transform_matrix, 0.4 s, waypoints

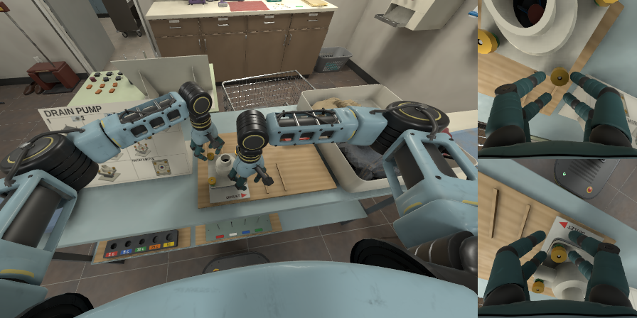R 368 -75 118, 0 1 -100, -44 90 1, 32, tips 19 -24 131, 19 24 131, -19 26 131, -19 -26 131. L 505 44 117, 0 0 -100, -44 90 0, 35, tips 19 26 130, 19 -25 131, -19 -17 129, -19 17 129. Base. Head -9 54. Camera 127 -12 583, 57 -9 -82, -15 -99 0
right matrix: -0.896 -0.443 0.001 0.368 -0.443 0.896 0.006 -0.075 -0.003 0.005 -1.000 0.118; gripper: 0.032; thumb: 0.019 -0.024 0.131; index: 0.019 0.024 0.131; middle: -0.019 0.026 0.131; ring: -0.019 -0.026 0.131
left matrix: -0.899 -0.438 0.003 0.505 -0.438 0.899 -0.003 0.044 -0.002 -0.004 -1.000 0.117; gripper: 0.035; thumb: 0.019 0.026 0.130; index: 0.019 -0.025 0.131; middle: -0.019 -0.017 0.129; ring: -0.019 0.017 0.129
base: 0.000 0.000 0.000
head: -0.152 0.951

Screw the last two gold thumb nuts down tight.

right matrix: -0.028 -1.000 0.002 0.383 -1.000 0.028 0.000 -0.086 0.000 -0.002 -1.000 0.118; gripper: 0.033; thumb: 0.019 -0.025 0.131; index: 0.019 0.025 0.131; middle: -0.019 0.025 0.131; ring: -0.019 -0.025 0.131
left matrix: -0.032 -0.999 0.004 0.489 -0.999 0.032 0.002 0.055 -0.002 -0.004 -1.000 0.116; gripper: 0.034; thumb: 0.019 0.025 0.131; middle: -0.019 -0.025 0.131; ring: -0.019 0.025 0.131
base: 0.000 0.000 0.001
